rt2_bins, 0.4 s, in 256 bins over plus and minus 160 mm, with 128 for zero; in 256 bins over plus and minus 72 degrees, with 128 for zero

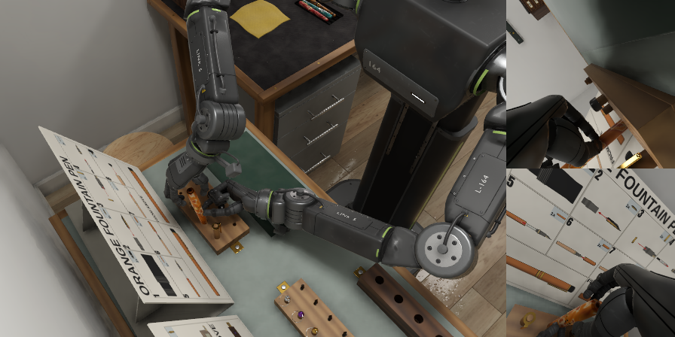R 579 -108 141, -12 4 -99, 93 -33 -13, 31, tips 13 18 105, 19 61 106, 6 61 105, -9 34 55, -18 33 49. L 556 -102 69, 96 -25 -14, 26 97 0, 0, tips 13 -34 103, 14 -46 105, 5 -37 57, -8 -35 51, -18 -34 46. Base. Camera 791 344 917, -37 -45 -81, -78 63 0

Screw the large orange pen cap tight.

0 127 128 128 134 123 194 157 128 128 128 128 128 128 128 128 128 128 128 128 128 128 128 128 128 128 128 128 128 255 128 128 128 128 128 128 128 128 128 128 128 128 128 128 128 128 128 128
